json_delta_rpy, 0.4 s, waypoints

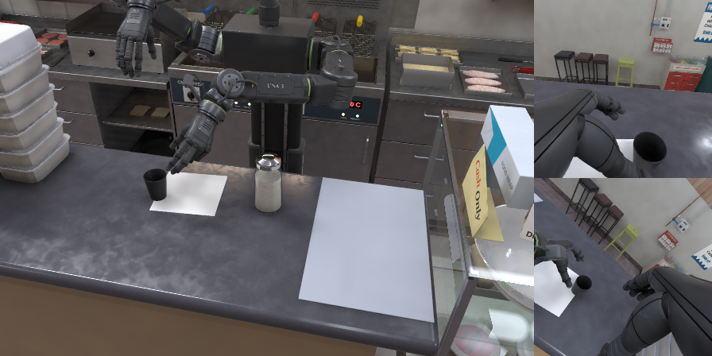R 555 -183 1472, 0 0 -100, 100 0 0, 81, tips 13 -10 103, 18 89 104, 3 89 105, -11 90 102, -24 88 86. L 679 -86 1315, 24 -66 -71, -94 -34 0, 78, tips 13 6 104, 20 -85 105, 5 -85 105, -9 -33 56, -18 -32 50. Camera 1473 297 1900, -78 -17 -60, -21 98 1

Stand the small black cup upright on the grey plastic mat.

{"right": {"position": {"x": 0.0, "y": 0.2, "z": -0.1}, "rotation": {"roll": 0.0, "pitch": -0.1, "yaw": 0.0}}, "left": {"position": {"x": 18.6, "y": -36.6, "z": -57.4}, "rotation": {"roll": -0.2, "pitch": -0.3, "yaw": 0.3}, "grip": 0.95, "thumb": {"thumb_x": 0.0, "thumb_y": -0.6, "thumb_z": 0.3}, "index": {"index_x": 0.0, "index_y": 0.8, "index_z": 0.0}, "middle": {"middle_x": 0.0, "middle_y": 0.1, "middle_z": 0.0}, "ring": {"ring_x": 0.0, "ring_y": -0.1, "ring_z": -0.2}, "little": {"little_x": 0.2, "little_y": 0.1, "little_z": 0.2}}}
